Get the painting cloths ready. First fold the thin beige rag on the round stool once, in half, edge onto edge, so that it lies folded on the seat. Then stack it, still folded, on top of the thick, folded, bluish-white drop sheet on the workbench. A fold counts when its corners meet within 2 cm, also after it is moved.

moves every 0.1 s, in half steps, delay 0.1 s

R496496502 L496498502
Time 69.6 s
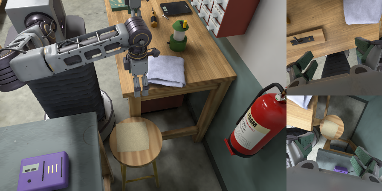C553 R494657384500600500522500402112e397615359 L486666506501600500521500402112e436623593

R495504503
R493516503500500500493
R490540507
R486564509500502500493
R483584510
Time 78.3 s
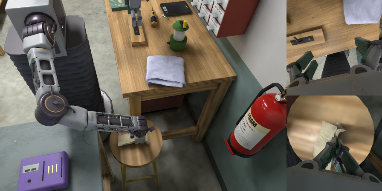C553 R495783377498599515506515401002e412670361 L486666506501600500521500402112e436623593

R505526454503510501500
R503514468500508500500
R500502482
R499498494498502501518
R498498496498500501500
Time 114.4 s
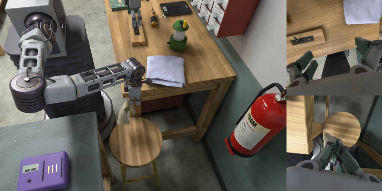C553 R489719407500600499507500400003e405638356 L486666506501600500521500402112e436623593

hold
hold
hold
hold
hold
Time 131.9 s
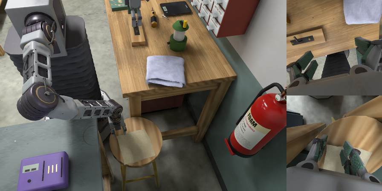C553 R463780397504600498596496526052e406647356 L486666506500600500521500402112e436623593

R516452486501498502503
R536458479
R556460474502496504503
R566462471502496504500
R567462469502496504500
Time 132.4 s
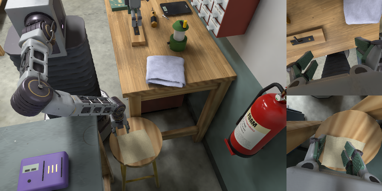C553 R474768391502600499596498529059e406644355 L486666506501600500521500402112e436623593

R562464471502496504500
R559466475502496504503
R543474482
R525484488
R511490495
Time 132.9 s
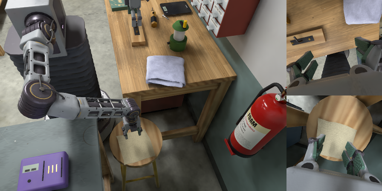C553 R487762385500600500595500531062e408648356 L486666506501600500521500402112e436623593

hold
hold
hold
R499508498
R499520494
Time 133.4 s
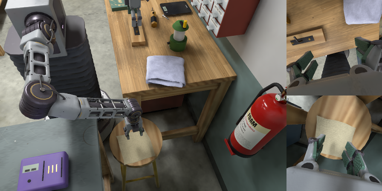C553 R488763385500600500595500531062e408649356 L486666506501600500521500402112e436623593

R501542488
R505558482
R506568484
R504564485
R500556491e517542512
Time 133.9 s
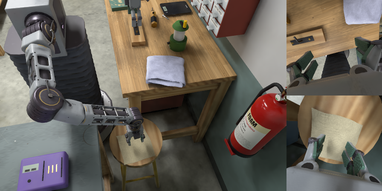C553 R489777381500600500595500531062e411659358 L486666506501600500521500402112e436623593

R498548496
R498536501
R496526502
R498512501
hold
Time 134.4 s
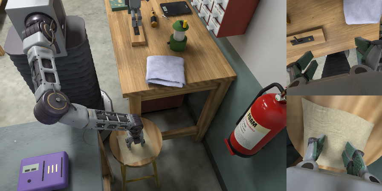C553 R489787380500600500595500531062e413665360 L486666506501600500521500402112e436623593

R498496501
hold
R498496501
R498500501
R498506501
R498508501
R498508501
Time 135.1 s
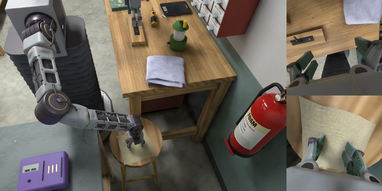C553 R489788380500600500595500531062e414666360 L486666506501600500521500402112e436623593

R498496501
hold
hold
hold
R496496502
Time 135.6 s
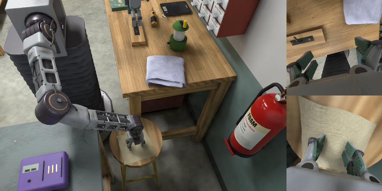C553 R489788380500600500595500531062e414666360 L486666506500600500521500402112e436623593

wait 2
R498498501
R498500501500500500491
R497500499
R496502497500500500490
R496502497498500501490
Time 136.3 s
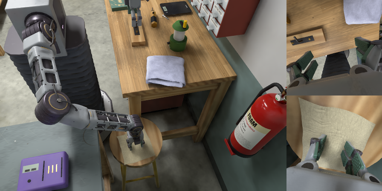C553 R489788380501600500595499531051e413666360 L486666506501600500521500402112e436623593

R496502497498500501490
R496504497500500500490
R496504497501500502490
R496502497498500501490
R498502496498500501490
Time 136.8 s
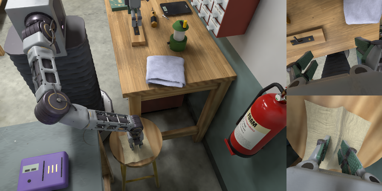C553 R490788380500600501595500531030e413666360 L486666506501600500521500402112e436623593

R496502497498500501490
R496502497500500500490
R497502499500498500491
R496500497498498501493
R497500499498500501495
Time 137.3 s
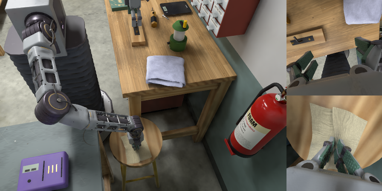C553 R490788379500600500595500532004e414666360 L486666506501600500521500402112e436623593

hold
hold
hold
R494488501
R489474501
R482452500
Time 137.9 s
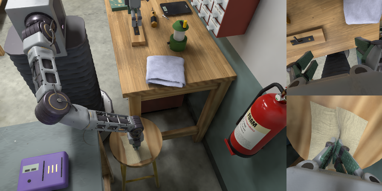C553 R489786379500600500595500531002e413664359 L486666506500600500521500402112e436623593

R475436498
R466430498
R460432499501500502500
R457436498500500504500
R457442498500500504500
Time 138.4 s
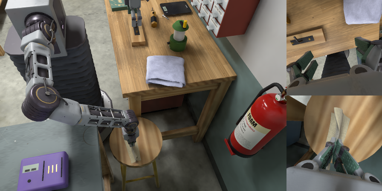C553 R480770378499600499595501531002e407647356 L486666506500600500521500402112e436623593

R464456499500500504500
R473468499
hold
R494492501
hold
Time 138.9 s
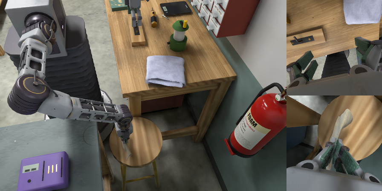C553 R475764378497600499595503531002e404640355 L486666506500600500521500402112e436623593

R498496501
hold
hold
hold
hold
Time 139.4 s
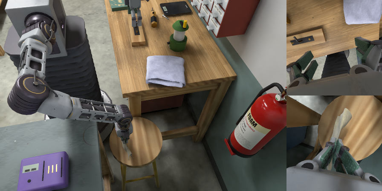C553 R475764378497600499595503531002e404640355 L486666506501600500521500402112e436623593

hold
hold
hold
hold
hold
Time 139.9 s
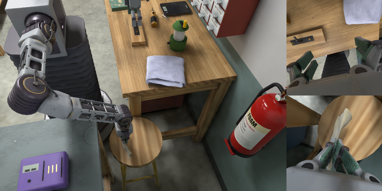C553 R475764378497600499595503531002e404640355 L486666506501600500521500402112e436623593

hold
hold
hold
hold
hold
